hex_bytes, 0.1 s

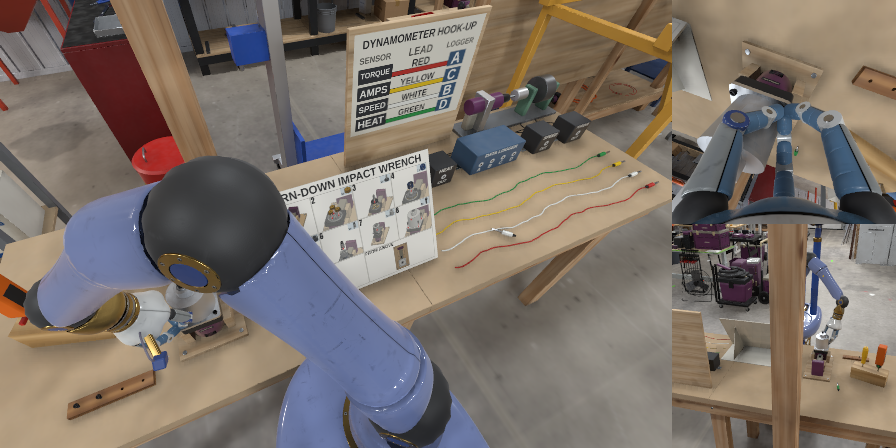R -315 609 249, 11 96 27, -98 15 -13, 0, tips 0 -8 145, 8 4 145, -6 4 145. Base. Camera 732, 0 77 64, 100 0 0

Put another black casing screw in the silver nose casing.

800800800800800800FB18007CD81A83382681A7C082580D800800800
